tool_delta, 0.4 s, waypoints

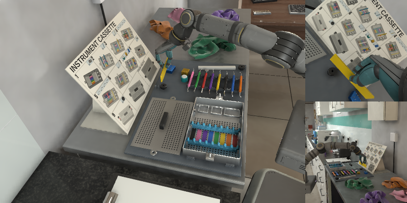R -10 551 823, 0 100 0, -98 0 20, 0, tips 13 32 104, 18 44 105, 3 44 105. Base. Camera 642, -7 67 74, 99 11 0

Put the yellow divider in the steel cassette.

R572421482501501440501t502517493i499489495m501493497 B500500500
